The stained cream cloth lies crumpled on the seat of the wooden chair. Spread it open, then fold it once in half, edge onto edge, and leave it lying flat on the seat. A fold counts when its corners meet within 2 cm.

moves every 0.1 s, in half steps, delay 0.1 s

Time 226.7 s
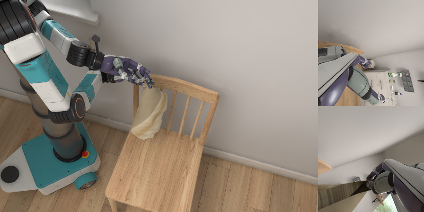C561 R498791430578532447552419526000t518548621i523561622m506550624r492529564l483530557e432752381 L489752415573494432441445442090t515505622i524401620m506400623r491469578l482468570e383754488

hold
hold
hold
hold
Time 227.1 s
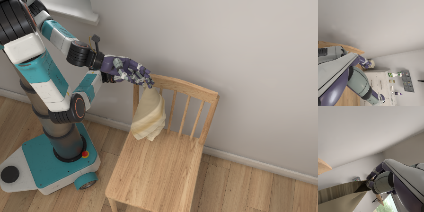C561 R498791430578532447552419526000t518548621i523561622m506550624r492529564l483530557e432752381 L489752415573494432441445442090t515505622i524401620m506400623r491469578l482468570e383754488

hold
hold
hold
hold
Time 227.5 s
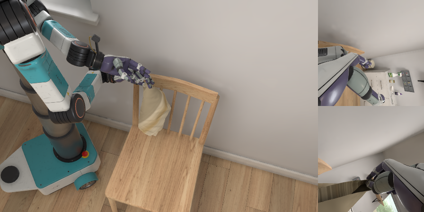C561 R498791430578532447552419526000t518548621i523561622m506550624r492529564l483530557e432752381 L489752415573494432441445442090t515505622i524401620m506400623r491469578l482468570e383754488

hold
hold
hold
hold
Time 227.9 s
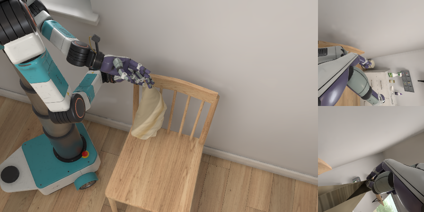C561 R498791430578532447552419526000t518548621i523561622m506550624r492529564l483530557e432752381 L489752415573494432441445442090t515505622i524401620m506400623r491469578l482468570e384754488

hold
hold
hold
hold
